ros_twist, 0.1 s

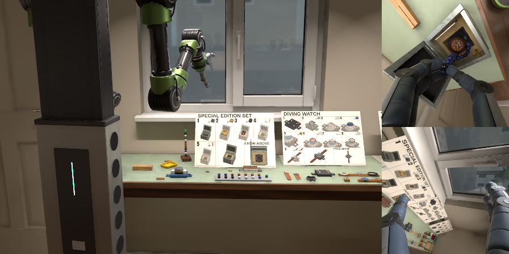R 563 -316 517, 91 -18 -36, 35 -7 93, 126, tips 0 -75 146, 12 74 147, -12 74 147. L 461 184 165, 31 6 -95, -83 51 -24, 4, tips 0 10 145, 12 -12 146, -12 -10 147. Base. Camera -1291 -650 656, 95 22 -21, 22 -98 -2

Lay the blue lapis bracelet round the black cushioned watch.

right_twist: {linear: {x: 0.000, y: 0.000, z: 0.000}, angular: {x: 0.00, y: 0.00, z: 0.00}}
right_gripper: {position: 0.126}
right_thumb: {thumb_x: 0.000, thumb_y: 0.000, thumb_z: 0.000}
right_index: {index_x: 0.000, index_y: 0.000, index_z: 0.000}
right_middle: {middle_x: 0.000, middle_y: 0.000, middle_z: 0.000}
left_twist: {linear: {x: 0.008, y: -0.050, z: -0.052}, angular: {x: -0.01, y: 0.33, z: -1.42}}
left_gripper: {position: 0.000}
left_thumb: {thumb_x: 0.000, thumb_y: 0.000, thumb_z: 0.000}
left_index: {index_x: 0.000, index_y: 0.000, index_z: 0.000}
left_middle: {middle_x: 0.000, middle_y: 0.000, middle_z: 0.000}
cmd_vel: {linear: {x: 0.000, y: 0.000}, angular: {z: 0.00}}
